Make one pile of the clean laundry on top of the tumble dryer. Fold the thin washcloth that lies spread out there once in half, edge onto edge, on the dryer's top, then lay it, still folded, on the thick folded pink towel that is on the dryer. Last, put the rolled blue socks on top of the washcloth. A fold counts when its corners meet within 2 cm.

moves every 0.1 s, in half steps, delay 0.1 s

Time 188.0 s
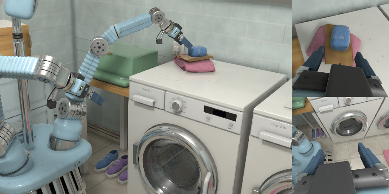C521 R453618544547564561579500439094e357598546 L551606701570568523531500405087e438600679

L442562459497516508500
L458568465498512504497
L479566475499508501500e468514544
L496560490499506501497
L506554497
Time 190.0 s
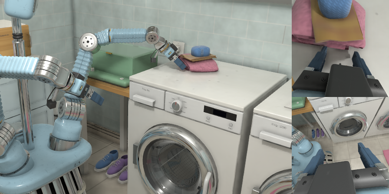C521 R453618544547564561579500439094e357599546 L552631697569571514520500402072e431602689

L528496521499498499500
L526496522
L526494522
L526494519501498499500
L528496518
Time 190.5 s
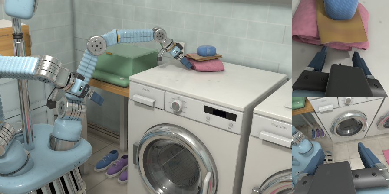C521 R453618544547564561579500439094e357599546 L560630702569571515522500402072e441600676

L529496519
L528496521500498500500
L528496521
L525496518
L515498510
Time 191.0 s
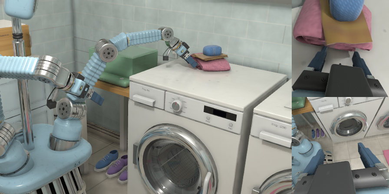C521 R453618544547564561579500439094e357599546 L568631707568571516523500403072e454605669

L503496503
hold
hold
L476488495
L455480488501500499503
